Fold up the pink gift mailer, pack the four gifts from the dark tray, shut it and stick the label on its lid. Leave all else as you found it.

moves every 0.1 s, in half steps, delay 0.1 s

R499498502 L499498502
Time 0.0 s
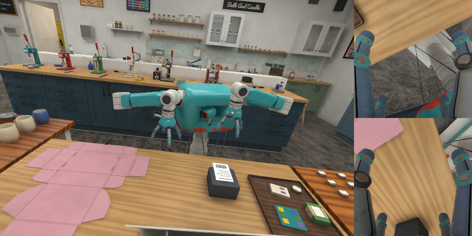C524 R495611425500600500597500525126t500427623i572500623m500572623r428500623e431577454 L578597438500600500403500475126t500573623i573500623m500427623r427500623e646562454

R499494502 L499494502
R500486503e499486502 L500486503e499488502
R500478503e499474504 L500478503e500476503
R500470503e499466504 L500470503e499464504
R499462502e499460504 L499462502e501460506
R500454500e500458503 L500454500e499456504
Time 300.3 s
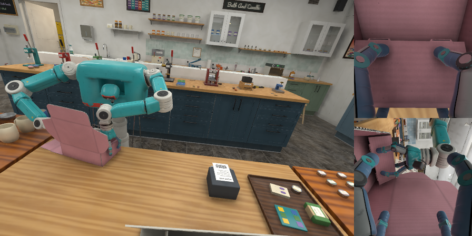C524 R368617441596491474475431432119t500434623i566500623m500566623r435500623e263587490 L419638427500600501450499586078t500546623i550500623m500455623r455500623e487569447

Lt500501500
Rr495500499 Lt500494500i490500500m500510499r510500499
hold
hold
Lt500493499i490500499m500507499r508500499
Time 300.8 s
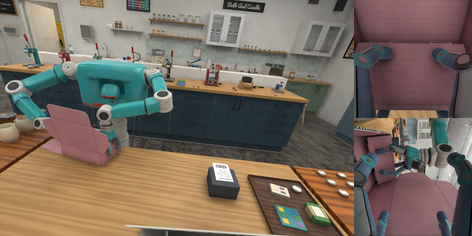C524 R368617441596491474475431432119t500434623i566500623m500566623r435500623e263587490 L419638427500600500450500586065t500541623i544500623m500463623r462500622e487570447

Li491500499
Rr495500499 Lt500494499i491500499m500507499r508500499
Lt500497499i494500499m500505499r506500499
Lt500501500i498500500m500502500r503500500
Rr496500498 Lt500503501i500499500m499500500r501500500
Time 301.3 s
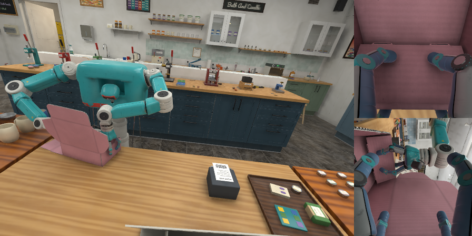C524 R368617441596491474475431432119t500434623i566500623m500566623r433500624e263587490 L419638427500600500450500586057t500535622i539500623m500465622r464500622e487569447

L498498502t500502501
L500502500t500499500r501500500
Rr496500498 L502506500t500499499i501500500m500499500r499500500
L504508500
L504508500t500498500i496500500m500504500r504500500
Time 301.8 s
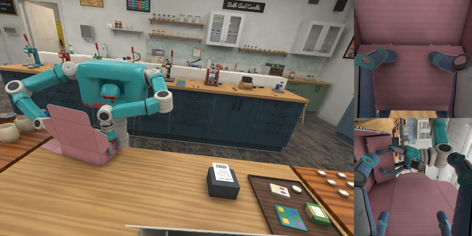C524 R368617441596491474475431432119t500434623i566500623m500566623r434500623e263587490 L419639427499600500450500586060t500537622i540500623m500464623r463500623e487570447

L504508498t500495500i490500499m500509499r509500499
L506508498
Rt500492497 L506504498t500494500i490500499m500507499r508500499
Rr495500498 L506502498t500493499i490500498m500508498r508500498
L506500498t500492499i489500498m500508498r509500498
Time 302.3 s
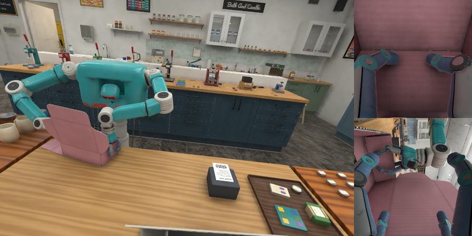C524 R368617441596491474475431432119t500434623i566500623m500566623r435500623e263587490 L420641427500600500450500586047t500532622i533500622m500471622r471500622e488571447

L506500498t500492498i488500497m500509497r510500497
Rr494500499 L506500498t500492498i489500497m500509498r510500498
L506500498t500492498i487500497m500510498r510500498
Lt500491497i486500496m500510497r510500497
L504500500500500498500t500491497i485500495m500511496r511500496
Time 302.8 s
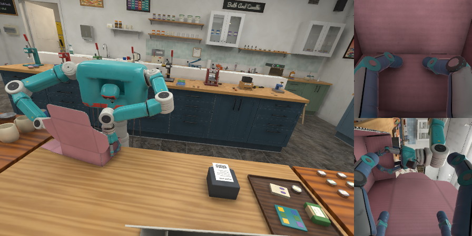C524 R368617441596491474475431432119t500434623i566500623m500566623r433500623e263587490 L421641426499600500450499586035t500526622i528500622m500478621r477500621e489571448

L504500500t500491496i484500494m500511495r512500495
Rr496500498 Lt500490496i482500493m500513494r513501494
L506500500t500489496i481500493m501514494r514501494
Rr497500498 Lt500488496i480501492m501514494r515501494
Rt500492498 Lt500488495i478501491m501515493r516501493
Lt500487494i477501490m501516492r516501492
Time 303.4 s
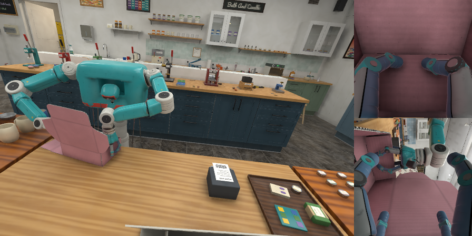C524 R368617441596491475475431432119t500434623i566500623m500566623r434500623e263587490 L421641426499600500450500587033t500525622i527500622m500479621r478500621e489571448

L506500498t500486494i476501489m501517492r517501491
Lt500486494i476501489m501519491r519501491
L506502498t500485493i475501488m501519490r519501490
Li475501487m501520489r520501489
Lt500493497i487501494m501514492r514501492
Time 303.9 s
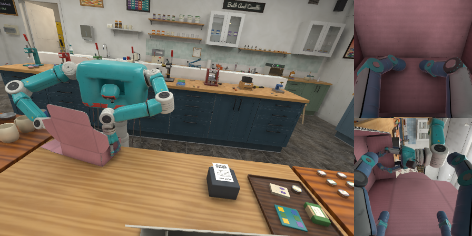C524 R368617441596491475475431432120t500432623i566500623m500566623r434500623e263587490 L423642426500600500450500586014t500514617i514500617m500487618r486500618e489571448

Rt500494498r495500499 Lt500496498i489500494m500514492r514500492
hold
Li488500494
Rt500495497r495500498
hold
hold
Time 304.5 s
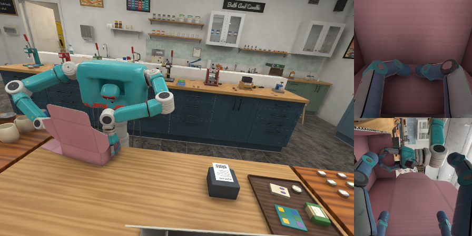C524 R368617441596491475475431432119t500433623i566500623m500566623r434500623e263587490 L423642426500600500450500587013t500513617i514500617m500487618r487500618e489571448

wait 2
L496498502
L496500502
L496502502
Rt500493498
L496504502
hold
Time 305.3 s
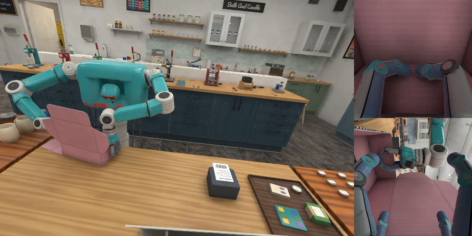C524 R368617442596491475475431432119t500434623i566500623m500566623r434500623e263587490 L423642426500600500450500587013t500513617i514500617m500487618r487500618e489571448

Rt500493498
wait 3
L496502502
L498500502t500497498i491500495m500511493r511500493
L498498502t500501500i495500498m500507496r507500496
L498496500t500502501i497500499m500505497r505500497
L498494500t500507503i503500502m500498501r498500501
Lt500516505i515500505m500485504r485500504
Lt500521505i523500505m500477505r477500505
Lt500517503i521500504m500478504r478500504
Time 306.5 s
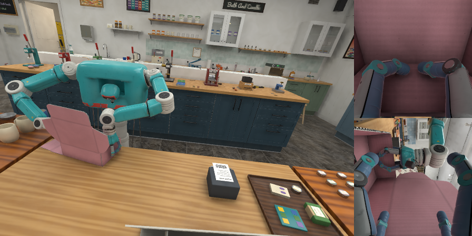C524 R368617441596491475475431432119t500433623i566500623m500566623r434500623e263587490 L422642426500600500450500587031t500525621i521500620m500480620r480500620e489571448

Lr486500502
hold
Li502500500
Lt500504500i504500500m500496500r496500500
Lt500512500i512500500m500488500r488500500
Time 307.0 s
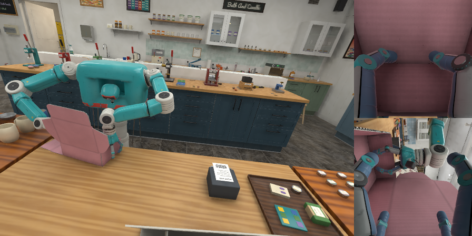C524 R368617441596491475475431432119t500433623i566500623m500566623r434500623e263587490 L422642426500600500450500586064t500539623i538500623m500462623r462500623e489571448

Lt500514500i515500500m500485500r485500500
Lm500488500
hold
hold
Li501500500r499500500
hold
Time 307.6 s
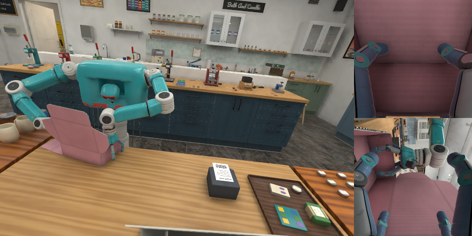C524 R368617441596491475475431432119t500434623i566500623m500566623r434500623e263587490 L422642426500600500450500586092t500553623i553500623m500447623r447500623e489571448

hold
hold
Rt500494497
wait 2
R498492502 Lt500491500i492500500m500508500r508500500
R498478502t500493498 Lt500488500i488500500m500512500r512500500
R500466500r498500499e494478496 Li488500500m500512500r512500500
R498462502502500500500t500505502i497500500m500498500r505500501 Lt500494500i488500500m500512500r512500500
R488472508510500506500t500511504i492500502m500492502r512500504 L500498502t500492500i488500500m500512500r512500500
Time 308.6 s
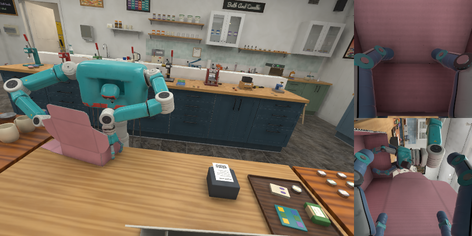C524 R367612441596492474476432431124t500429621i566500623m500566623r431500622e261582489 L422642425500600500450500586068t500541623i541500623m500459623r459500623e489571448

R476482515520500514500t500508502i498500500m500497500r506500501 Lt500496500i495500500m500505500r505500500
R470486517524502517500t500505502i496500501m500495501r507500502 Lt500495500i495500500m500505500r505500500
R468486517526502515500t500510502i485500502m500486502r516500502 Lt500495500i494500500m500505500r506500500
R470488517526500515500t500502499i498500499m500498499r502500499 Lt500495500m500505500
R472490517524500515500t500501498i501500498 Lt500495500i494500500m500505500r506500500
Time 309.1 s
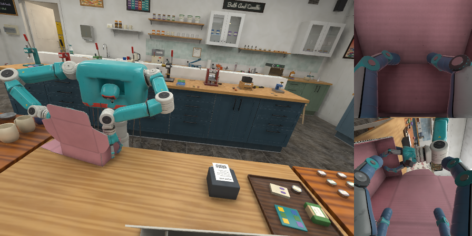C524 R360609445596511474484446418098t500442625i554500625m500554625r446500625e255566492 L422642426500600500450500586050t500533623i531500623m500469623r469500623e489571448

R484492510514500510500t500499499i501500499m500500499r500500499 Lt500495500i494500500m500505500r506500500
R496494504506500504500t500511501i484500500m500484500r516500500 Lt500495500i494500500m500505500r506500500
R500498502t500501500i502500500m500502500r498500500 Lt500495500i494500500m500505500r506500500
Rt500498499m500506499 Lt500495500i494500500m500505500r506500500
R500496502t500494499i510500499 Lt500495500i494500500m500505500r506500500
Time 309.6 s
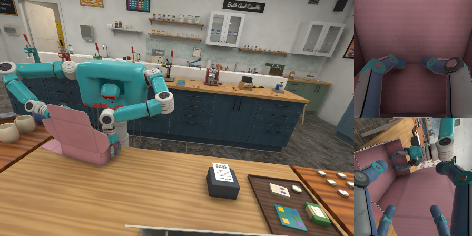C524 R358609447595518474486451414097t500443624i555500624m500554624r446500624e255561493 L422642426500600500450500586036t500525623i523500624m500476623r477500624e489571448

Rr495500499 Lt500495500i494500500m500505500r506500500
Lt500495500i494500500m500505500r506500500
Lt500495500i494500500m500505500r506500500
Rm500501500 Lt500495500i494500500m500506500r506500500
Lt500495500i494500499m500506500r502500499
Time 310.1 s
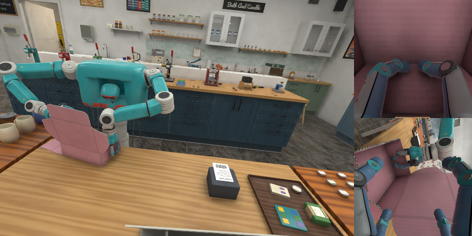C524 R358608447595517474486451414105t500441623i559500624m500559623r441500623e255561493 L422642426500600500450500586021t500517623i515500624m500483623r484500624e489571448

L502496502t500495500i499500499m500506500r501500499
L512496500t500495500m500502500
L522496499t500499499i496500498m500503498r504500498
L526496499t500491494i482500491m500515491r516500492
R500500504t500501500m500499500r501500500 L526496501t500484490i473500484m500525484r525500485
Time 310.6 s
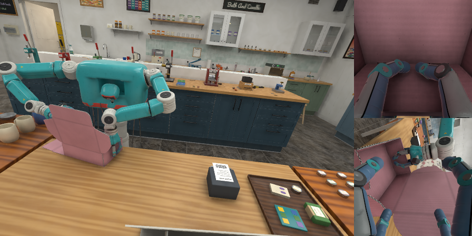C524 R358608447595517474486451414105t500441623i559500624m500559623r441500623e255561493 L426642425500600500450500586014t500513623i513500623m500486623r486500623e492570449

R494508510508504504500t500506501i493500501m500493501r507500501 L524496501t500482489i472500481m500527482r527500482
R488516518516506508500t500503500i497500500m500497500r503500500 L524498499
R487520522518508510500t500506501i492500501m500492501r508500501 L526498499t500483489i472500481m500527482r526500482
R486522520518508510500t500512500i483500500m500483500r517500500 L528498501i472500480m500527481r527500481
R488524520520508508500t500500499i498500500m500497500r503500500 L528496501t500482489i471500480
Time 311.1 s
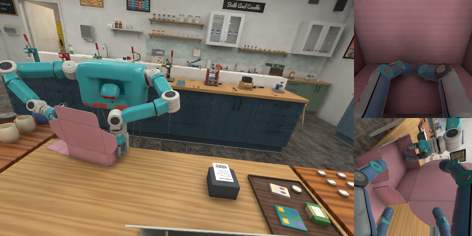C524 R355614450592527472484461409088t500449624i550500624m500550624r450500624e253559496 L433642425500600500450500586010t500512622i512500623m500488622r488500622e498570451

R488522520520508508500t500506499i489500499m500488499r511500499 L528496499t500482488i471500479m500528480r528500480
R489522522520506510500t500496499i507500499m500507499r493500499 L528496499i470500478m500528479
R489524522520506510500t500499500i504500499m500505499r495500499 L526496499m500529479r529500479
R488524520518508508500 L526496499
R489522522518508508500t500501500i501500500m500501500r499500500 L524496499
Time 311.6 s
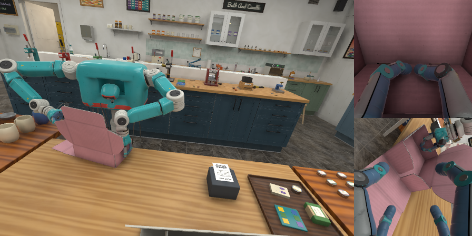C524 R352621456588539472479478405088t500449623i550500623m500550623r450500623e253558498 L441642425500600500450500586010t500511622i512500623m500488622r488500622e504568453

R489520522518508510500i499500500 L514496500
R486520520518508510500i500500499
R487522522520508508500t500506500i492500500m500491500r509500500 L500498500
R489522522520506508500t500504500i497500500m500497500r503500500 L498500502
R490522520520506510500t500506500i491500500m500492500r508500500 L500502502
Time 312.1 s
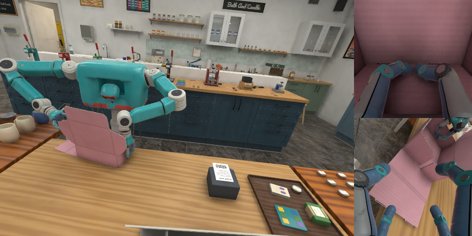C524 R348628462582551474474493404078t500453623i546500623m500545623r455500623e252557499 L442642424500600500450500586010t500511622i512500623m500488622r488500622e505568454

R490520516516506510500t500514498i480500496m500481496r519500496 L500502502
R494510510510504504500t500499500i501500500m500502500r499500500
R498500504
Rm500511501r489500501
hold
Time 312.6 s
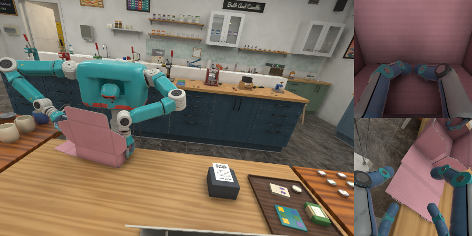C524 R347631464579556476471500404077t500454623i544500623m500544623r456500623e252556499 L442642424500600500450500586010t500511622i512500623m500488622r488500622e505568454

R500502500
R500522502
R502544502
R502552502
R502548500
